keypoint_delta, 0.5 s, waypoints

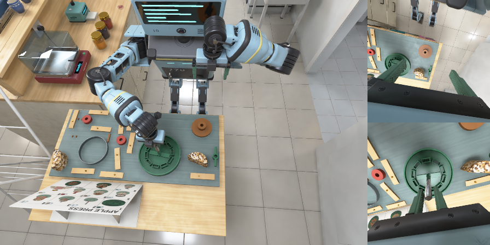R -168 870 336, 0 100 1, 99 0 -13, 25. L 78 655 545, 0 100 0, 100 0 -8, 110. Base. Camera 1051, -4 89 45, 100 4 0

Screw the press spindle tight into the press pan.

R500500503513499459486500536 L500500500 B500500500
